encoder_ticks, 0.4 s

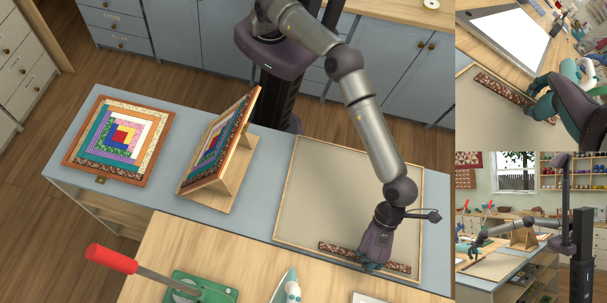R joints -71 79 -20 25 -7 48 48, 418 700 935, 0 0 -100, 88 48 0, 25, tips 15 27 124, 23 67 125, 6 67 125, -10 41 66, -21 39 59. Torso joints 745. Base. Camera 819 525 1894, -33 -31 -89, -70 72 1
1235,2951,1826,2337,1964,2593,2592,25,15,27,124,23,67,125,6,67,125,-10,41,66,-21,39,59,745,0,0,2048

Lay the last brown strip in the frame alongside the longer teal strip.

1233,2967,1823,2338,1962,2579,2602,24,14,27,124,23,68,126,6,67,125,-10,41,66,-21,39,60,745,0,0,2048
